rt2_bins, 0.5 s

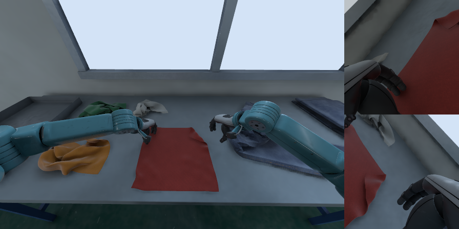R 541 -206 61, 2 1 -100, 95 31 2, 53, tips 14 13 124, 21 81 126, 4 81 125. L 563 107 16, 2 -1 -100, -94 34 -2, 52, tips 14 -13 125, 21 -80 125, 4 -80 125. Base. Head 0 40. Camera 198 0 467, 77 0 -64, 0 -100 0

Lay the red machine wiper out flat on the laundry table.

0 138 157 125 128 130 135 150 129 134 128 128 122 128 128 122 128 128 128 128 128 128 128 116 129 128 128 128 128 128 128 128 128 128 128 128 128 128
